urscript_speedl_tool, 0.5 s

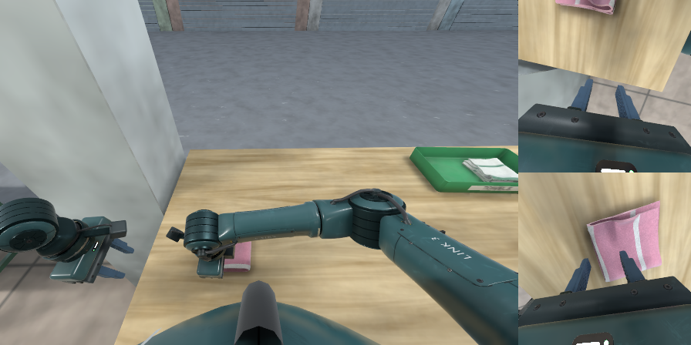R -101 527 246, -1 98 21, 3 -21 98, 53. L -308 461 210, 15 97 17, -1 18 -98, 42. Base. Head 0 42. Camera 1382, 0 67 74, 100 0 0

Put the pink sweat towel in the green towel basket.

speedl(in_tool([0.000, 0.001, 0.007, 0.00, 0.00, 0.00]), a=5) # right
rq_move(131) # right
speedl(in_tool([-0.001, 0.001, 0.001, 0.00, 0.00, 0.00]), a=5) # left
rq_move(158) # left
set_base([0.000, 0.000, 0.000])
set_head([0.00, 0.00])
